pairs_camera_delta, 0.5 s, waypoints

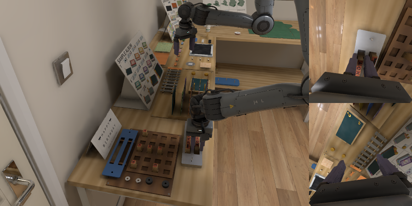R 160 -286 1296, 2 81 58, -84 33 -44, 94. L 170 172 952, 2 82 58, -99 -7 14, 24. Base. Camera 735, -2 -81 -58

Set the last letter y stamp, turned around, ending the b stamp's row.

R: position x=+0 y=+0 z=+0 | L: position x=-9 y=-34 z=-19 rotation rx=+0.0 ry=-4.9 rz=-3.3 | base forward=+0 left=+0 turn_left=+0.0
